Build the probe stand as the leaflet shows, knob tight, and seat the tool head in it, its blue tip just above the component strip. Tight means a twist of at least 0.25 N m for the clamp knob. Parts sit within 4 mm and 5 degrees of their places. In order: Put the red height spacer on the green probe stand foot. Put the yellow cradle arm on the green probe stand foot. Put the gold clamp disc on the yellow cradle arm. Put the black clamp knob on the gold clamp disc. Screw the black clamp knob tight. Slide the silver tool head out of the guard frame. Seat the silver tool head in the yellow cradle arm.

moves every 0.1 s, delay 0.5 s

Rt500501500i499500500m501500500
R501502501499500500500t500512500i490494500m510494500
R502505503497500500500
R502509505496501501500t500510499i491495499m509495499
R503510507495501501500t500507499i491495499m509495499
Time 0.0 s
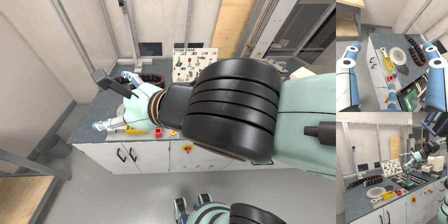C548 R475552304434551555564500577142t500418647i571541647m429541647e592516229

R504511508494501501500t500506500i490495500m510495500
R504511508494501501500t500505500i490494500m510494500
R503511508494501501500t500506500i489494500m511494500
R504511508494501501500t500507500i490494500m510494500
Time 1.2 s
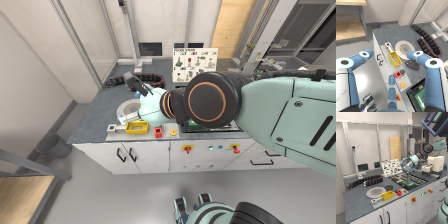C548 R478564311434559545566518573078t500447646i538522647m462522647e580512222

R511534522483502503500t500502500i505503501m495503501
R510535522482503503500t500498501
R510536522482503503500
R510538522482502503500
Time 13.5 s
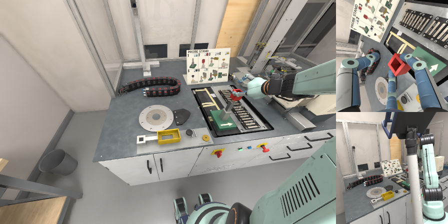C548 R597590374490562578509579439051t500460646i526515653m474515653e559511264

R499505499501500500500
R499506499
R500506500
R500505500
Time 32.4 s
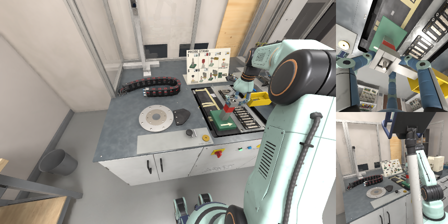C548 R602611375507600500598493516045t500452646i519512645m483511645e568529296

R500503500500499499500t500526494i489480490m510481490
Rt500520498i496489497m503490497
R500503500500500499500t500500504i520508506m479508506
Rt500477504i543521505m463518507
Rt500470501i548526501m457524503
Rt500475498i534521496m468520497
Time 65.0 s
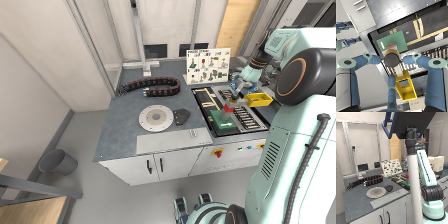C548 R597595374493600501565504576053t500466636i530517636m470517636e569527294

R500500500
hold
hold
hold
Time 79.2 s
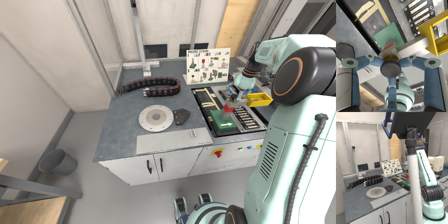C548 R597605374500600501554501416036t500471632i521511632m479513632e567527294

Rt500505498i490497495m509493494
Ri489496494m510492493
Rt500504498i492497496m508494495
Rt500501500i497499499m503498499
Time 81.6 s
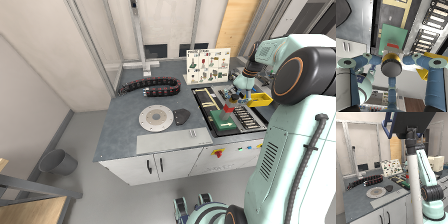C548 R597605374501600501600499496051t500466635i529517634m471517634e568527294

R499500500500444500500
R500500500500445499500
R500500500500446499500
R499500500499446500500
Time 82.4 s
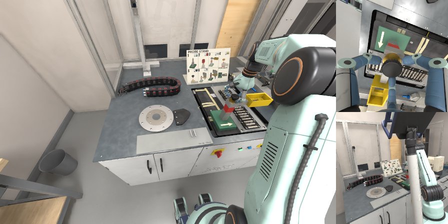C548 R597605374501600501496499600051t500466635i529517634m471517634e567527294

R500500499500446500500
R500500500500446500500
R500500500500445499500
R500500500500445499500
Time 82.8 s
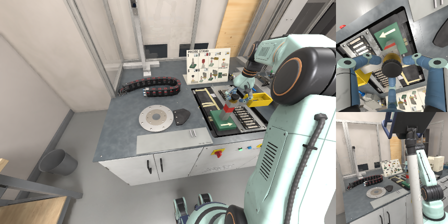C548 R597605374500600501425500566051t500466635i529517634m471517634e567527294

R500500499500448500500
R500500499500459500500
R500500500500472500500
R500500500500486500500
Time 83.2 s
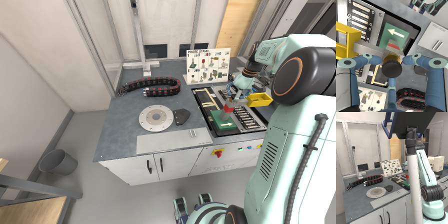C548 R597605374500600501401500489051t500466635i529517634m471517634e567527295

hold
hold
Rt500505498i496498498m504497498
R500500500500502500500
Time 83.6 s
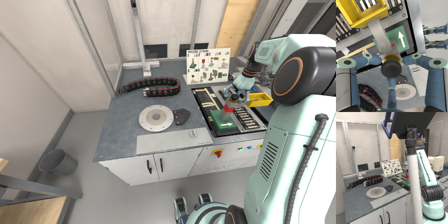C548 R597605374501600501434501425051t500466635i529517634m471517634e567527294

R500500500500503500500
R500500500500503500500i495497500m505497500
R500500500500506500500
R500500500500510500500i496497500m501500500
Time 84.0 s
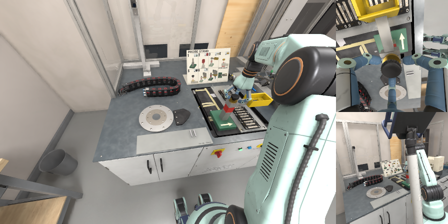C548 R597605374501600501444501417051t500467635i529517634m471517634e567527294

R500500500500519500500t500503499i499499499m501499499
R500500500500529500500t500506498i495498497m506496497
R500500501500540500500t500509497i491496495m510493495
R500500501500549500500
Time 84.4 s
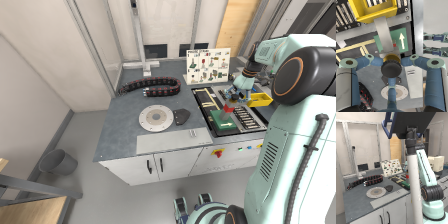C548 R597605374501600501441501419040t500471633i524514633m476514633e567527294

R500500500500553500500i491496495m509493494
R500500500500554500500t500508497i489495495m510492494
R500500501500553500500t500509496i488495494m511491493
R500500501501554500500
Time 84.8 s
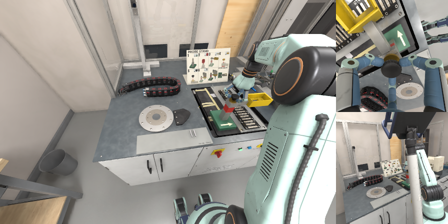C548 R597605374501600501417501445037t500473632i522512632m477514633e567527294

R501500501501555500500i488495493
R501500501500553501500
R501500501500553501500
R501500501500554500500
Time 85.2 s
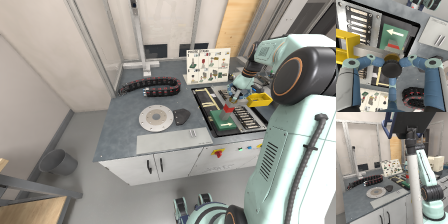C548 R597605374501600501402501520036t500474633i522512632m478514633e567527294

R501500501500555500500
R502500500501555500500
R502500500501553500500
R502500500500553500500
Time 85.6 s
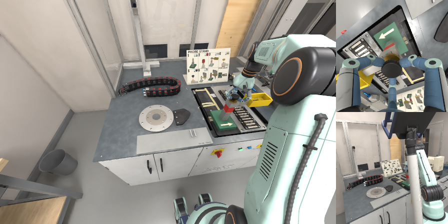C548 R597605374501600501447500585036t500474632i522512632m478514633e567527295

R502500500500554501500
R502500499501554500500
R502500499501554500500
R502500499500555500500
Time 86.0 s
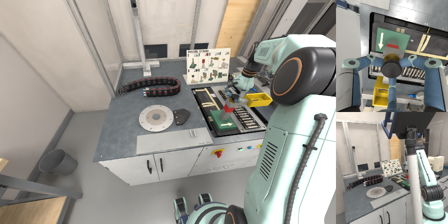C548 R597605374501600501525499597036t500474632i522512632m478514633e567527295

R502500499500554500500
R501500498500554500500t500509495i488496494m511490493
R501500498501554500500
R501500498500555500500
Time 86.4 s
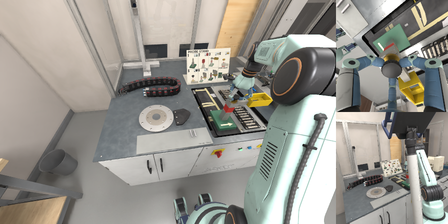C548 R597606374501600501587499549036t500474632i522512632m478514632e568527295

R501499498500554500500
R500500498500555500500
R500500498500554500500
R500500499500552500500
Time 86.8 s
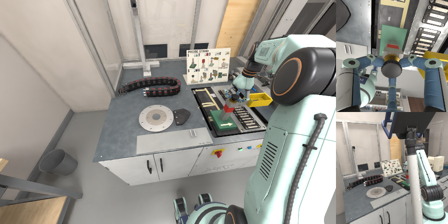C548 R597606374500600501595500470036t500474632i522512632m478514632e568527295

R500500499500542500500
R499499499500527500500
R500499499500514500500t500508496i490497495m509492494
R500500499500505499500t500509496i489497495m510491494
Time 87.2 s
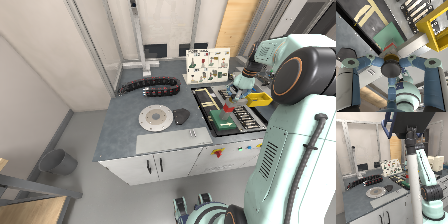C548 R597606374500600501544501410036t500473632i521512632m478513632e568527294

Rt500508496i490497496m510492494
R499499499500500500500t500507497i492498497m509493495
Rt500506497i493498497m508494496
Rt500502499i497499499m503498499
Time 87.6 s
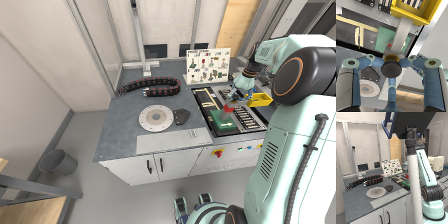C548 R597606374500600501492501400036t500473632i521513632m477513632e567527294

R500500499500499500500t500499500i501500500m499500500
Rt500497500i502502500m497501500
R499500500500498500500t500496500i504503499m496502500
R499500500500496500500t500494502i507504502m495504502
R500500500500492500500t500496502m497503502
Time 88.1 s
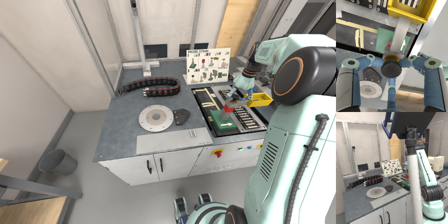C548 R597606374501600501490501401036t500473632i521513632m477513633e567527294

R501500500500484500500t500498501i504501502
R501500500500475500500
R500500500500462500500t500501500
R500500500500451500500
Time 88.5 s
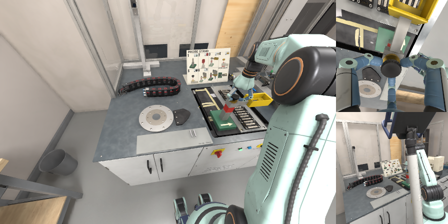C548 R597606374501600501492501400044t500469633i524515632m473515633e567527294

R500500500500446500500
R501500500500446500500
R501500501500445500500
R500500501500445500500
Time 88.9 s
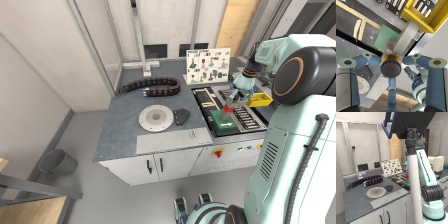C548 R597606374500600501522501402051t500466634i529517634m471517635e567527294

R500500501500445499500
R500500500500446499500
R500500500500445500500
R500500501500446500500
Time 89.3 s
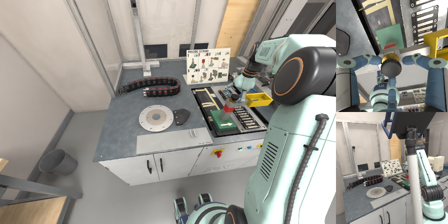C548 R597605374500600501585500448051t500467634i529516634m471517635e568527294

R500500501499446500500
R499500500499445500500
R499500500500445500500
R500500500500446500500
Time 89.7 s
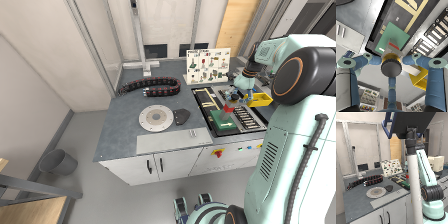C548 R597606374501600501596499528051t500467634i529516634m471517635e567527294

R500500500500446500500
R500500500500445500500
R499500500500446500500
R499500500500446500500
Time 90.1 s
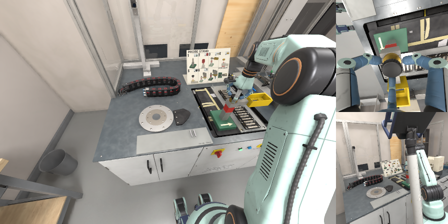C548 R597606374501600501545499589051t500467634i529516634m471517635e568527295

R500500500500446499500
R500500500500445499500
R499500499499446500500
R500500499499446500500
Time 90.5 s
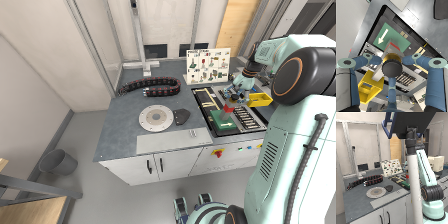C548 R597606374500600501466499594051t500467634i529516634m471517635e567527294

R500500500500445500500
R500500500500445500500
R500500499500445500500
R500500500500447500500
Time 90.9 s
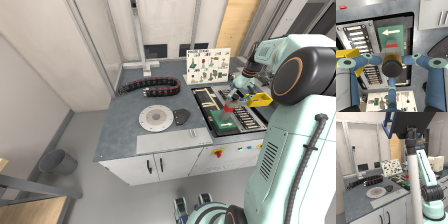C548 R597605374501600501408500539051t500467634i529516634m471517635e567527294

R501500500500458500500
R501500500500472500500
R500500500501486500500
hold
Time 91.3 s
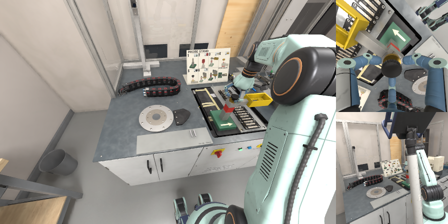C548 R597606374500600501409501459051t500467634i529516634m471517635e567527295

hold
hold
Rt500505498i496498498m504497498
R500500499499501500500
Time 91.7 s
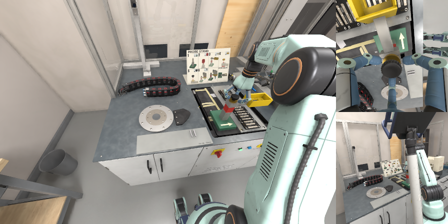C548 R597606374500600501443501418051t500467634i529516634m471517635e567527294

R500500499499503500500
R500500500500504500500i495497500m504498499
R500500501500506500500t500496501m505497499
R500500500500509500500i496497500
R500500500500518500500t500498500i499499499m501499499
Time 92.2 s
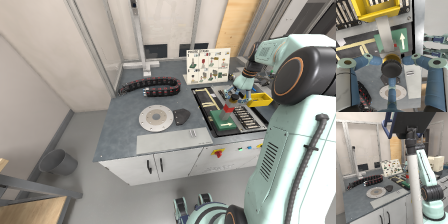C548 R597606374500600501444501417046t500469633i527516634m473516634e567527294

R500500501501529500500t500504499i494498497m505497497
R500500501500541500500t500508497i490495494m510494494
R500500501500549500500t500509497i488494493m512492493
R501500501500553500500t500506497
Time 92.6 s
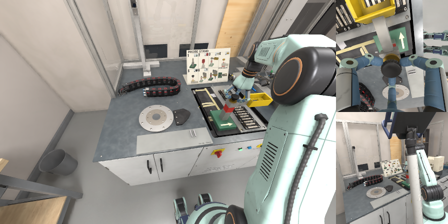C548 R597606374500600500438501422040t500469633i523513633m477514633e567527294

R501500501500555500500
R501500501500554500500
R501499501500554500500i488495494
R502499500500554500500
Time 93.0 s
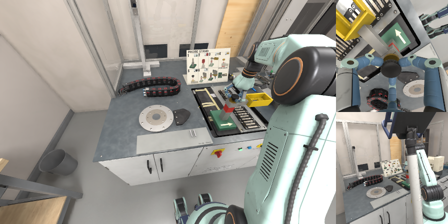C548 R597606374500600501408501460037t500472632i522511632m478514632e567527294

R502500500500554501500
R502500500500554501500
R502499500500554500500
R502499499500554500500
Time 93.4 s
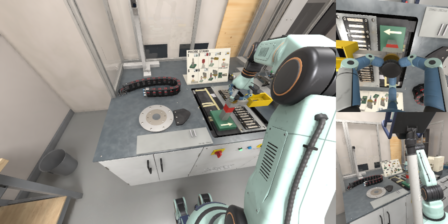C548 R597606374501600501408500539036t500472632i522511632m479514632e567527294

R502500499500555500500
R502500499500555500500
R502499499501554500500
R501499498501554500500
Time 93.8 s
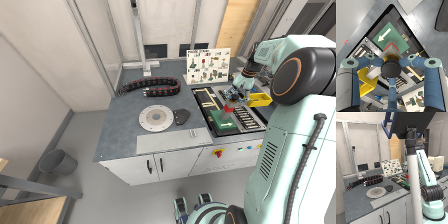C548 R597606375500600501465499594036t500472632i522511632m479514632e568527295

R501500498500555500500i487497494
R501500498500554500500
R501499498500554500500
R500499498501554500500
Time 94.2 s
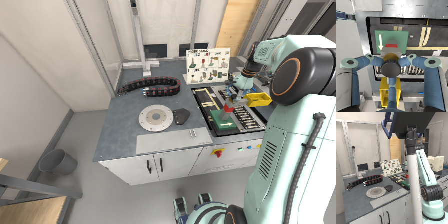C548 R597606375501600501544499590036t500472632i522511632m479514632e568528295

R500500498501554500500
R500500498500554500500
R500500499500554501500
R499500499500553500500
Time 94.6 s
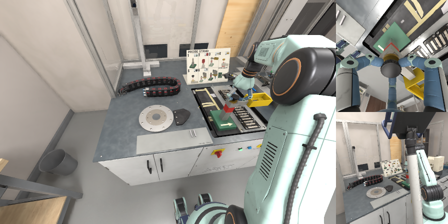C548 R597606374501600501595499530036t500472632i522511632m479514632e568527295

R499499499500554500500
R499500499500554500500
R499500500500553500500
R499499500500541500500
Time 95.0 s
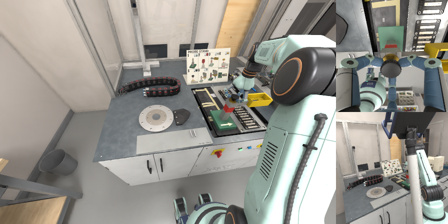C548 R598606374501600501588500452036t500472632i522511632m479513632e568527295

R499500500500528500500
R500500501500515500500
hold
hold
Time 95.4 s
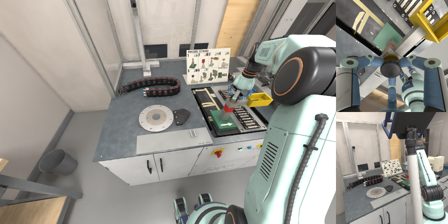C548 R597606374500600501526501403036t500472632i521511632m478513632e568527294

Rt500504498i491497495m508495495
Rt500501500i497499499m503498499
R500500500500498500500t500499500i501500500m499500500
Rt500497500i503501500m498501500
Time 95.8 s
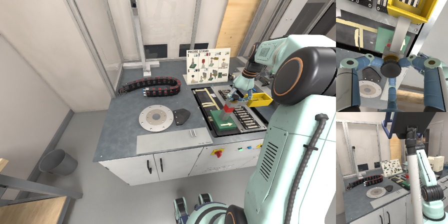C548 R597606374500600501490501401036t500472632i521511632m478513632e567527294

R500500500500496500500t500495501i504502500m496502500
R500500500500492500500t500494503i507505502m494503502
R500500500500484499500t500497502
R500500500500475499500t500500501i503503502m497501502
R500500500500462500500
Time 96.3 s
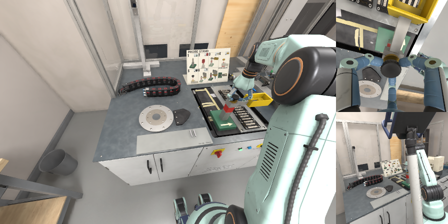C548 R597606374500600501491501400039t500470632i522512632m477514632e567527294

R501500500500451500500
R501500500500446500500
R500500501500446500500
R500500501499445500500
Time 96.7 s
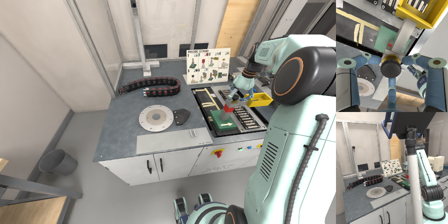C548 R597606374501600501509501400051t500465635i529516634m471517634e567527294

R500500500499445500500
R500500500500445500500
R500500501501446500500
R500500501500446500500
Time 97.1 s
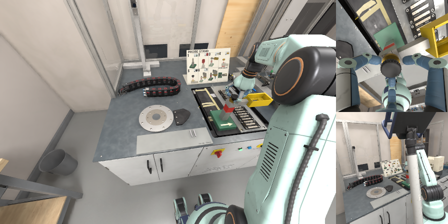C548 R597606374501600501573500432051t500466635i529517635m471517635e567527294

R500500500500446500500
R500500500500445500500
R500500500500446500500
R500500500499445500500
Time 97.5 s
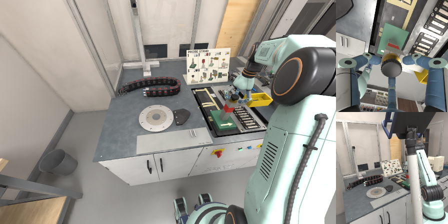C548 R597606374501600501600499507051t500466635i529517635m471517635e568527294

R500500501500446499500
R499500501500445500500
R499500500500446500500
R500500500500446500500
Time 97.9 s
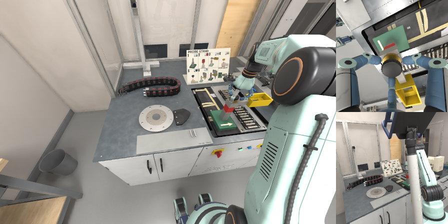C548 R597606374500600501563499578051t500466635i529517635m471517635e568527294

R500500500500445500500
R499500499500445499500
R499500499500445499500
R500500499500445500500
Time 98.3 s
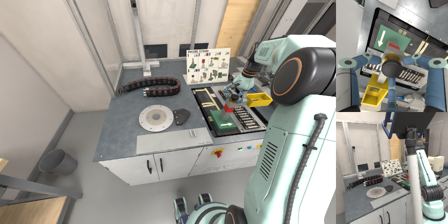C548 R597606375500600501486499599051t500466635i529517635m471517635e568527295

R500500500499445500500
R500500500500446500500
R500500500500445500500
R500500499500445499500
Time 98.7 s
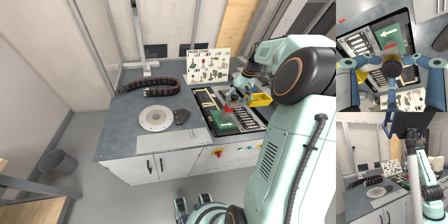C548 R597606374501600501418500558051t500466635i529517635m471517635e567527294

R500500499500447499500
R500500500500458500500
R501500500500471500500
R501500500500485500500
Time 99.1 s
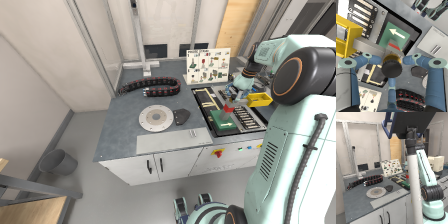C548 R597606374500600501402500480051t500466635i529517635m471517635e567527294

hold
hold
R500500500500501500500t500506498i496498498m504498498
R500500500500502500500
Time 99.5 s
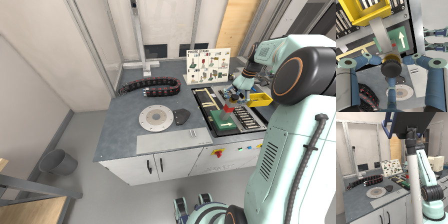C548 R597606374501600501438501422051t500466635i529517635m471517635e567527294

R500500500500503500500m504498498
R500500500500504500500i495497499m505497499
R500500500500506500500t500495501
R500500500500509500500i496497500m501500500
R500500500500518500500t500503499i499500499m501499499
